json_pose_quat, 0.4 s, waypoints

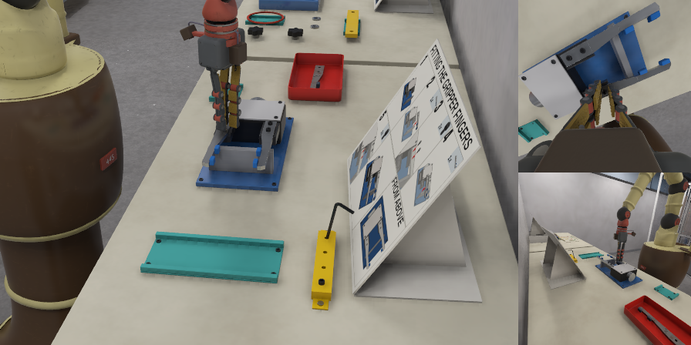R 463 40 91, 0 0 -100, -18 -98 0, 14. Base. Camera 984 -1097 691, -32 80 -50, 93 36 -1
{"arm": {"position": [0.463, 0.040, 0.091], "rotation": [0.001, 0.996, -0.091, 0.000], "gripper": 0.014}, "base": [0.000, 0.000, 0.000]}

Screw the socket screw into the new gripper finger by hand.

{"arm": {"position": [0.462, 0.044, 0.092], "rotation": [-0.002, 0.952, 0.305, 0.002]}}
